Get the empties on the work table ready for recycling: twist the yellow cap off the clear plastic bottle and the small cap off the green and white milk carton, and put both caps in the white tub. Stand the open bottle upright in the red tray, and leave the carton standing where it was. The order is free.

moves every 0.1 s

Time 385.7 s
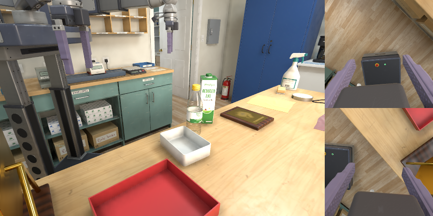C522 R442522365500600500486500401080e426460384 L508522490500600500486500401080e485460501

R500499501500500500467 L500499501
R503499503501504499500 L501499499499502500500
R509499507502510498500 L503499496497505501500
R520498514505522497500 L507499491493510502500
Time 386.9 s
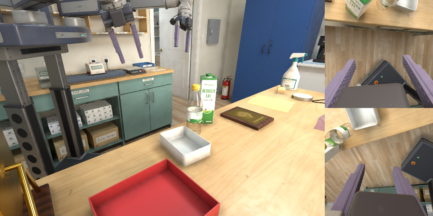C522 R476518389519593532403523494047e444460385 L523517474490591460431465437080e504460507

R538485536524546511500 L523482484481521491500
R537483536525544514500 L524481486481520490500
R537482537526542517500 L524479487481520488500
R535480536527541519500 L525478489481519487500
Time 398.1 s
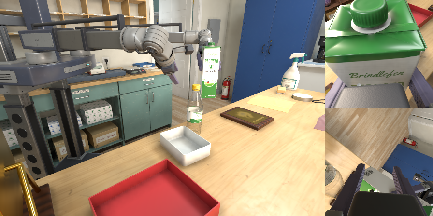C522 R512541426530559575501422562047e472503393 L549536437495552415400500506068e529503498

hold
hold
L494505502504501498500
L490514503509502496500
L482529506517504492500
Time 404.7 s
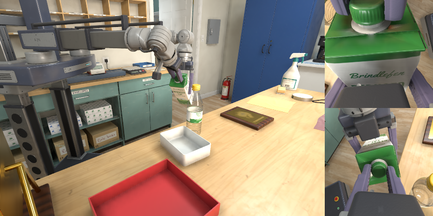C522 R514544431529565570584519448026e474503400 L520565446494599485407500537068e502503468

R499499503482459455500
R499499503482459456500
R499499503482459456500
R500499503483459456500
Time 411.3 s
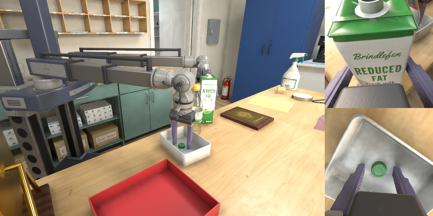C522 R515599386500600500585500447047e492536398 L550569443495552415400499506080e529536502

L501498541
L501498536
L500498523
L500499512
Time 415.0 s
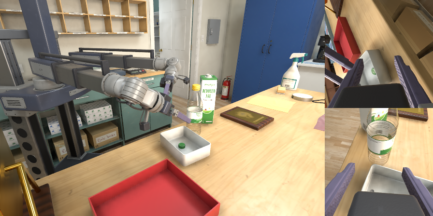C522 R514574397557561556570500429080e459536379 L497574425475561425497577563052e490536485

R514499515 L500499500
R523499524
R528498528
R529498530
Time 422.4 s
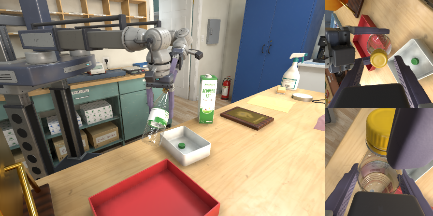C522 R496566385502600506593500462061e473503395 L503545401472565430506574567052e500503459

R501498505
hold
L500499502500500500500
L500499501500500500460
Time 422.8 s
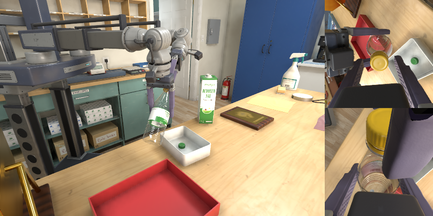C522 R496566386503600508593500462061e473503395 L503545400472567431508573568052e499503458

L499499501500500500460
L499498501500500500460
hold
L500498501500500500460
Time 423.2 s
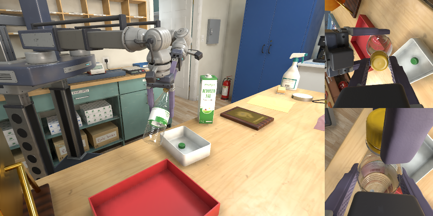C522 R496566386503600508593500462061e473503395 L502545400472567431508573568031e499503458

L499498501500500500466
L499498501
hold
L499498501502495505500
L499498501506486515500
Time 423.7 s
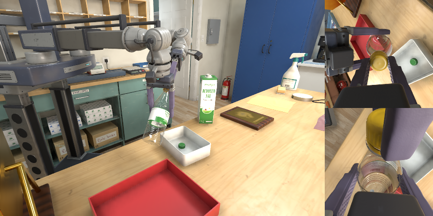C522 R496566386502600508593501463061e473503394 L502545400472567431502572569031e499503458

L500498501510475526500
L499498501514466535500
L499498501516461541500
L499498501517459544500
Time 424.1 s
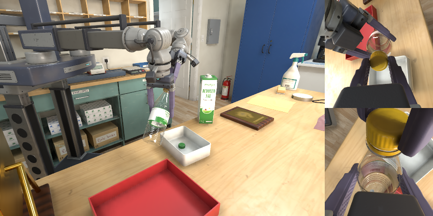C522 R496566386503600507593500462061e473503394 L503545400472567431443546568031e499503458

L499498501517458544500
R500498502500500499500 L499498501517458543500
L499498501517458543500
R499498502 L499498500517459544500
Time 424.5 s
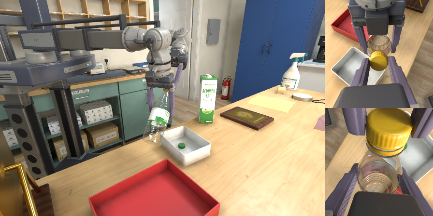C522 R496566386503600507593500462061e473503395 L503545400473567431406497534031e499503458

L499498500517458544500
L499498500517458544500
L499498500517458543500
L499498500516459543500
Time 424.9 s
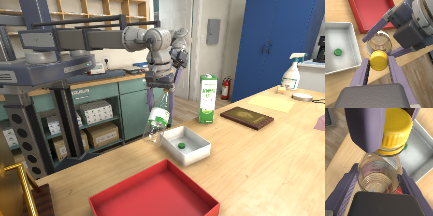C522 R496566385503600507592500462061e473503395 L502545400472567431422443476031e499503458

L499498500517459543500
L500498500517458543500
L500498499517458543500
L500498499517458543500
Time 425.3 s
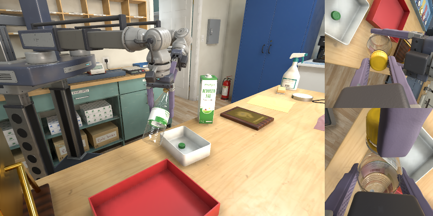C522 R496566385503600507593500462061e473503395 L502545401471567431497428431031e500503458

L499498499517458543500
L499499499517458542500
L499499500517458542500
L500499499517458542500
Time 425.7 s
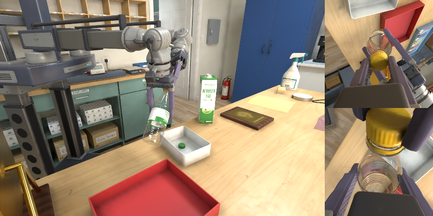C522 R496566385503600507593500462061e473503395 L502545401471567431568464436031e500503458

L500499499517458543500
L500499499518458543500
L499499499518457543500
L499500499518458542500
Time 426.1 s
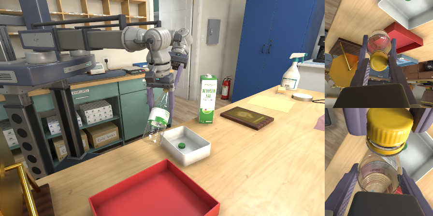C522 R496566385503600507593500462061e473503395 L503545401471566431596524483031e500503458

L499500499518458542500
L499499499517458542500
R499498501499500500500 L500498501513466535500
R498499498498500500500 L500495502506480521500
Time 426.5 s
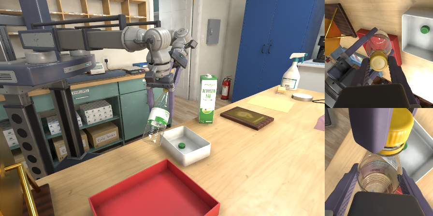C522 R496566385503600507592500462061e473503395 L503545401472566431568565534031e500503459

R496499494496500501500 L501492505500493509500
R495499490495500502500 L502490508496498505500
R496499491495500502500 L502490508496499503500
hold
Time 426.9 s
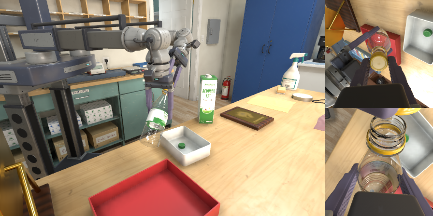C522 R495566382501600502592500462061e473503395 L503542403470562428563570534031e501503462

L500497503
L500498502
hold
R499498500 L500499501
R500498493499505497500 L500503499502500499500
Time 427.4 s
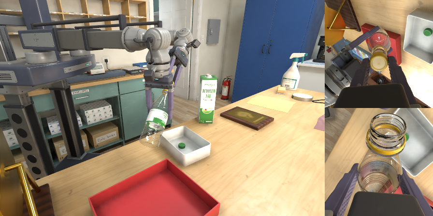C522 R495566382501600501592500462061e473503395 L504542403470562427563570534031e501503463

R501498483498512492500 L500508497504501497500
R502496466497523485500 L500516493508502493500
R502491451497533478500 L501522491512503489500
R502486441498540473500 L503526489515503486500
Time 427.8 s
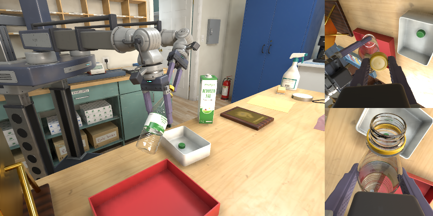C522 R496565370517598495578484439061e465503388 L504548400474570434569562538031e500503457

R501480437499543471500 L505526490516503485500
R501476438502543470500 L506524490515504485500
R500472440506542469500 L508521491515504485500
R499469442509541468500 L509518490515504484500
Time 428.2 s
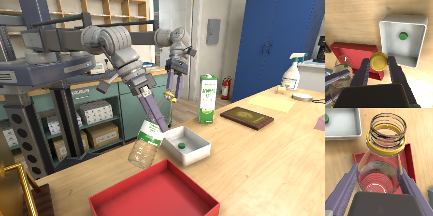C522 R496558346546586480523466409061e449503377 L507557396486586451581539545031e496503443

R498467444512540468500 L510515490515504483500
R497466446514538468500 L510511490514504483500
R497467451515534470500 L509508491513504484500
R496474463513526476500 L508504493509503488500
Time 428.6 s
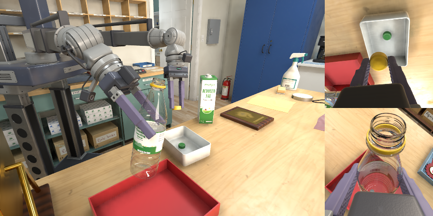C522 R495546325564568465465486408061e438503366 L511563392504595468589512545031e490503430

R496481475509517483500 L505501495506503491500
R498489488504508491500
hold
hold
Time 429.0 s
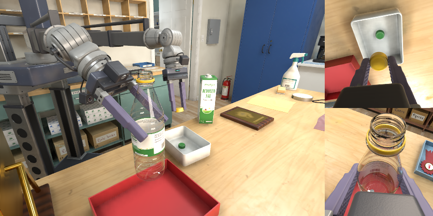C522 R494542318569560460449500414061e435503363 L512563390511596473590502543031e488503426

R499498502
R499498502500500500500
R499500501 L500500501
R499505501e500506500 L500505501e500506498
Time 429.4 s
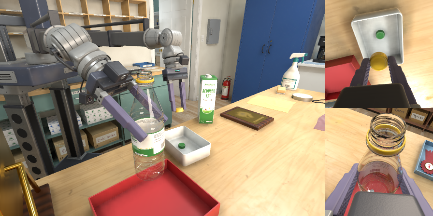C522 R494542318569561460449500414061e435503363 L512564390511596472590502543031e488503426

R500512501e500514500 L500513501e500514498
R500520501e501521500 L499520501e500521498
R500526501e502525499 L499527501e501525496
R499530501e503525498 L499530501500500500500e501525495
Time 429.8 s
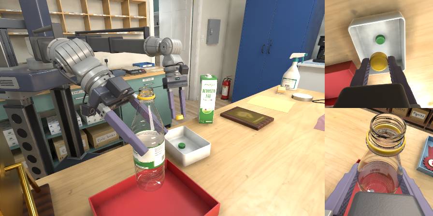C522 R494550318568561460449500414061e436511363 L512572390511596473590502543031e488511426

R499529501e502525499 L500530501e502525495
R499528501e502525499 L500530501e501525497
R500526502e501525500 L500529501e500525498
R500526502e501525500 L499529501e500525499
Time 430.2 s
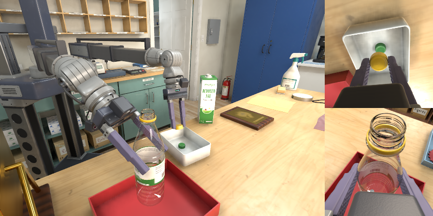C522 R494561318568562460449500414061e436521363 L512582390510596474590502543031e488521425

R499526501e501525500 L499529501e500525499
R499526501e500525499 L499529501e500525499
R499524501e500525500 L500527501e500525500
R500520501e498525501 L500523501e499525502
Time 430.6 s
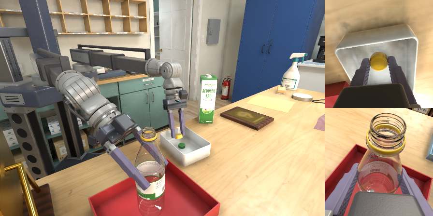C522 R494571318568562460449500414061e436531363 L512592390510596474590502543031e488531425

R499513501e498518501 L500515501e499518502
hold
L499499501
hold
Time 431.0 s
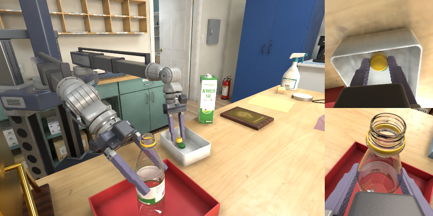C522 R494573318569560460449500414061e435535363 L512595390511596473590502543031e488535426

hold
L500499501
R500499501500500500518 L500499501500500500522
hold
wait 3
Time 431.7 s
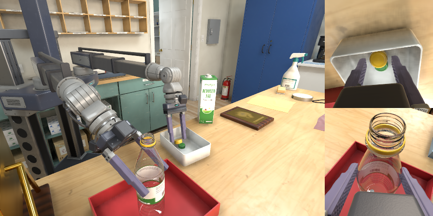C522 R494573318569561460449500414074e435535363 L512595390511596473590502543047e488535426

R500498501
hold
R494498505
R485498509
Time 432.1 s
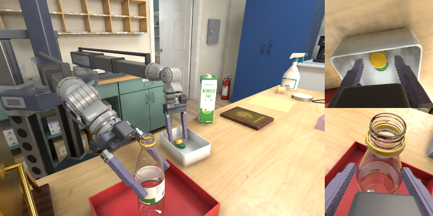C522 R494573318569561460449500414079e435535363 L512595390511596473590502543053e488535426

R473498516
R464498521
R465498522
R472498517
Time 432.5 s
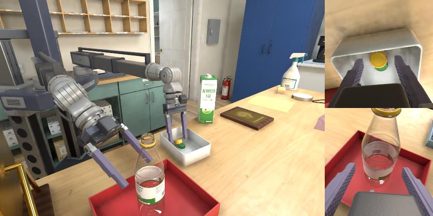C522 R482573325569561460449500414079e424535371 L512595390511596473590502543053e488535426

R484499510
R493499505
hold
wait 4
R501498501
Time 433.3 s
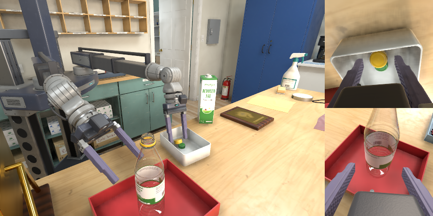C522 R478573328569561460449500414079e420535373 L512595390511596473590502543053e488535426

hold
hold
hold
R499497501 L500497501
R499492501e500494501 L500492501e500494500
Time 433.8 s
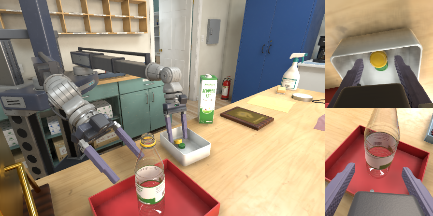C522 R478573328569561460449500414079e420535373 L512595390511596473590502543053e488535426

R500484501e500486500 L500484501e500486499
R500475501e500479501 L499476501e499479500
R500469501e499475502 L499469501e498475502
R499466501e497474502 L499466501e498474503
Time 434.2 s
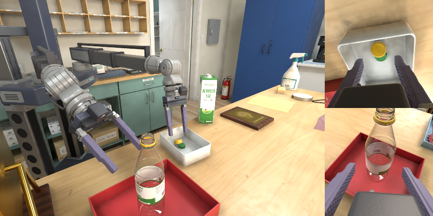C522 R478566328569560460449500414079e420528373 L512588390511596473590502543053e487528426

R499467501e498475502 L500467501e499475502
R499468501e499475501 L500467501e499475501
R500470501e500475501 L500468501e500475500
R500471501e500475500 L500468501e500475500
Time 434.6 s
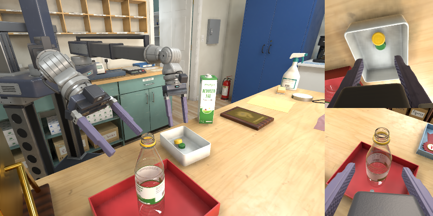C522 R478554328570559459449500414079e420518374 L512577390511595472590502543053e487518426

R500474501e502475500 L500471501e501475498
R500481501e502479499 L500478501e501479496
hold
hold
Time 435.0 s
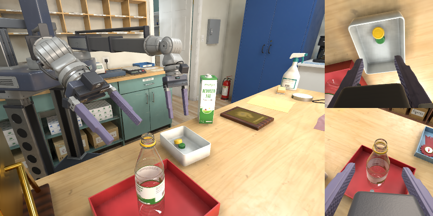C522 R478548328569561460449500414079e420510373 L512570390511596473590502543053e488510426

hold
R499498502
hold
hold
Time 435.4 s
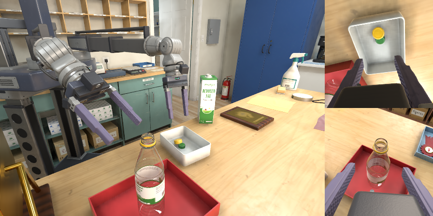C522 R478548328569561460449500414079e420510373 L512570390511596473590502543053e488510426

hold
hold
hold
R500498501
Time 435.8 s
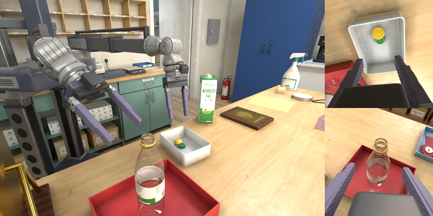C522 R478548328569561460449500414079e420510373 L512570390511596473590502543053e488510426

hold
hold
hold
hold
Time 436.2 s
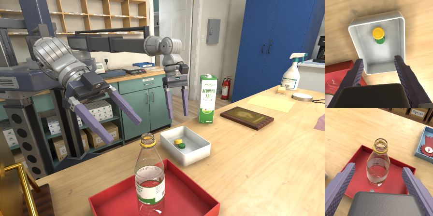C522 R478548328569561460449500414079e420510373 L512570390511596473590502543053e488510426

done
